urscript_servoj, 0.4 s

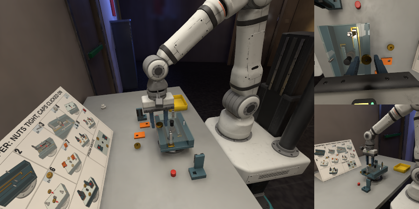R joints -8 2 125 0 53 96, 429 49 113, 0 0 -100, 100 3 0, 40. Torso joints 380. Base. Camera 481 508 474, -9 -86 -51, -99 14 -6
servoj([-0.1311, 0.0415, 2.1742, 0.0018, 0.9294, 1.6756])
rq_move(163)
set_torso([0.380])
set_base([0.000, 0.000, 0.0000])

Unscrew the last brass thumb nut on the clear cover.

servoj([-0.1306, 0.0410, 2.1730, 0.0033, 0.9314, 1.9912])
rq_move(255)
